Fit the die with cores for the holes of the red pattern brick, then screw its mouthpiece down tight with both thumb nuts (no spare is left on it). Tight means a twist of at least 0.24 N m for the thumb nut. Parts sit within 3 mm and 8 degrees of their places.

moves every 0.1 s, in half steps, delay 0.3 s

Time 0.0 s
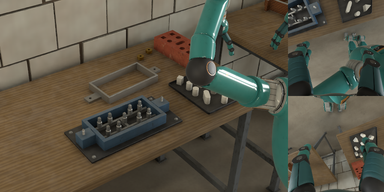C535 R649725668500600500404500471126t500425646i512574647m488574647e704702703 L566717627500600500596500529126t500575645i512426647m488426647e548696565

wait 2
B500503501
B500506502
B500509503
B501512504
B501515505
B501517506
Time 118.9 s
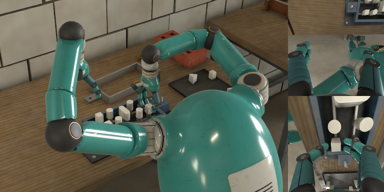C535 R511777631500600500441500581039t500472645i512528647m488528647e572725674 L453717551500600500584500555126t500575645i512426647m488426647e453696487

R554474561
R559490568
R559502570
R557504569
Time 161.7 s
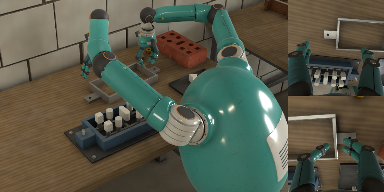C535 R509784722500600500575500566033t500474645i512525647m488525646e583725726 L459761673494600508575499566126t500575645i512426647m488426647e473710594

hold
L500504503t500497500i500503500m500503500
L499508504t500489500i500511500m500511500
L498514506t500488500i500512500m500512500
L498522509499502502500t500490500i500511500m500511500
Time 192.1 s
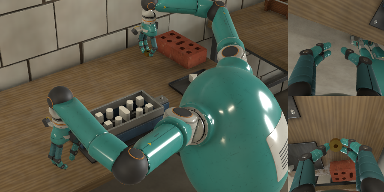C535 R510766715500600501444499583024t500477645i512519646m488517646e583721725 L446756527501600500562500579024t500521646i512480646m488480647e496711474

R516494413498498499500
R518494414e477490494
R519496413 Le501494498
R520498411499498502500e465490492
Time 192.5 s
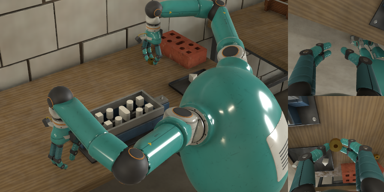C535 R514765695500600501443500582024t500477645i512519646m488517646e581720725 L446756527501600500562500579024t500521646i512480646m488480647e496711474

R522506412
R518486414499498502500
R518494417498498499500
R517500421
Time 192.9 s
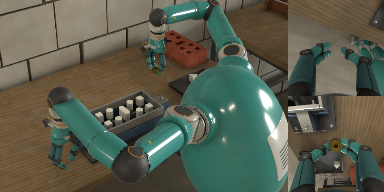C535 R519765673500600501442499581023t500477645i512519646m488517646e572718723 L446756527501600500562500578024t500521646i512480646m488480647e496711474

R514506434500498500500
R509512453
R506512474 L500500500
R502508488
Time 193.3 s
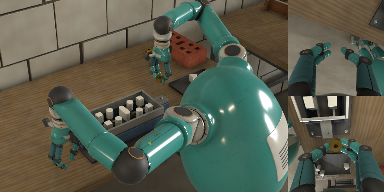C535 R523764656500600500441499580023t500477645i512519646m488517646e559717719 L446756527501600500562500579024t500521646i512480646m488480647e496711474

hold
R499502502
hold
hold
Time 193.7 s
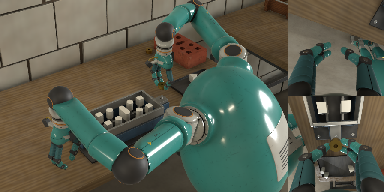C535 R524766651500600501440499580023t500477645i512519646m488517646e556717717 L446756527501600500562500579024t500521646i512480646m488480647e496711474

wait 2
R500502500
R500506500
R502508501
R500510503
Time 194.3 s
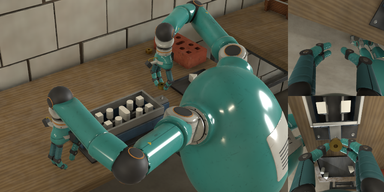C535 R524766651500600500440500580023t500477645i512519646m488517646e556718718 L446756527501600500562500579024t500521646i512480646m488480647e496711474

R500512503
R502512501
R502510501
R502510501
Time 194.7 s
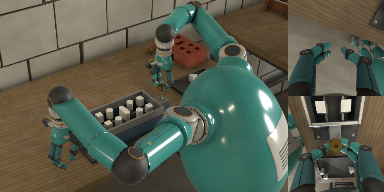C535 R524768651500600500440500580023t500477645i512519646m488517646e557719718 L446756527501600500562500579024t500521646i512480646m488480647e496711474

R500510500
R500510500
R500512500
R500512500
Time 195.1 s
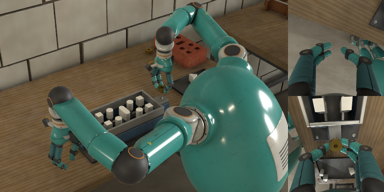C535 R524771652500600500440500580023t500477645i512519646m488517646e557720718 L446756527501600500562500579024t500521646i512480646m488480647e496711474

R500512500e502500501
R500512500
R500508500
R500506500
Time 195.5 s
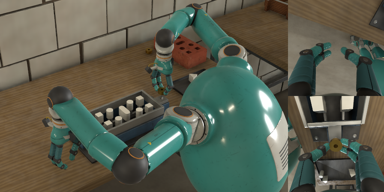C535 R524773652500600500440500580023t500477645i512519646m488517646e557722718 L446756527501600500562500579024t500521646i512480646m488480647e496711474

R500506500
hold
R500504500
R500504500
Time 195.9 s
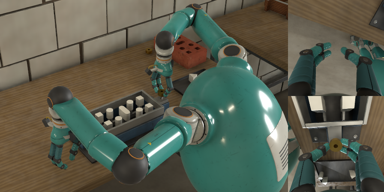C535 R524775652500600500440500580023t500477645i512519646m488517646e557722719 L446756527501600500562500579024t500521646i512480646m488480647e496711474

R501504498
R500500500
hold
R500500500
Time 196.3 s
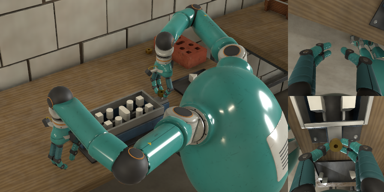C535 R524776652500600500440499580023t500477645i512519646m488517646e557723719 L446756527501600500562500579024t500521646i512480646m488480647e496711474

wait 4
R501500498
hold
R501502498
hold
